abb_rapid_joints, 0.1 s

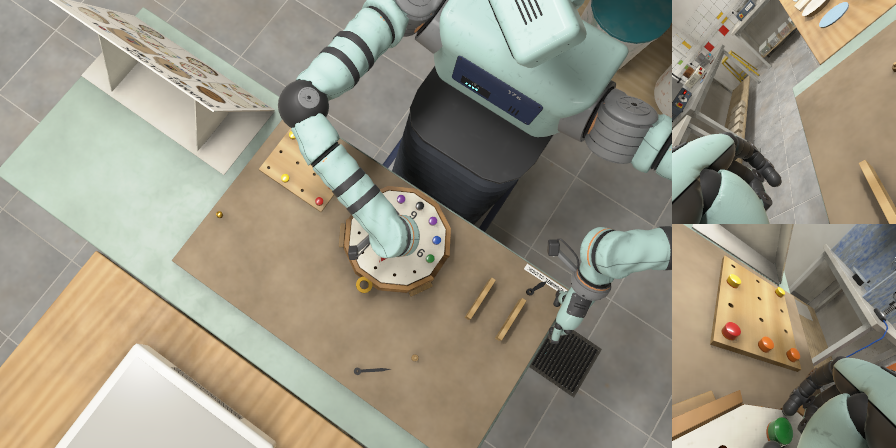R joints 103 33 -89 90 -122 140 -27, 431 -83 44, 0 0 -100, -63 -78 0, 15, tips 14 20 90, 15 58 92, 6 36 58. L joints 130 108 -114 141 -138 85 -124, 421 332 142, 0 0 -100, -94 -33 0, 24, tips 14 -14 90, 13 -65 92, 5 -36 62. Torso joints 195. Base. Camera 753 43 1289, -21 -13 -97, -57 82 1
T_ROB_R: MoveAbsJ [103.1,33.0,-88.7,90.1,-121.6,140.0,-27.4], vmax, fine, tool0;
T_ROB_R: g_MoveTo 14.8;
T_ROB_R: Set_thumb [14.3,19.8,90.4];
T_ROB_R: Set_index [14.5,58.2,91.8];
T_ROB_R: Set_middle [5.6,36.1,57.8];
T_ROB_L: MoveAbsJ [129.5,108.2,-113.7,140.6,-137.7,84.9,-123.5], vmax, fine, tool0;
T_ROB_L: g_MoveTo 24.3;
T_ROB_L: Set_thumb [13.7,-13.6,90.5];
T_ROB_L: Set_index [13.2,-64.8,91.6];
T_ROB_L: Set_middle [5.2,-36.2,62.0];
Set_torso [195.0];
Set_base [0.0,0.0,0.0];

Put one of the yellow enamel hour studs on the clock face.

T_ROB_R: MoveAbsJ [103.9,33.4,-88.7,90.3,-121.2,140.5,-27.8], vmax, fine, tool0;
T_ROB_R: g_MoveTo 15.1;
T_ROB_R: Set_thumb [14.3,19.9,90.4];
T_ROB_R: Set_index [14.5,58.5,91.7];
T_ROB_R: Set_middle [5.6,36.4,61.2];
T_ROB_L: g_MoveTo 25.0;
T_ROB_L: Set_thumb [13.6,-13.4,90.4];
T_ROB_L: Set_index [13.1,-64.8,91.6];
T_ROB_L: Set_middle [5.2,-36.4,61.7];
Set_base [0.1,0.1,0.0];
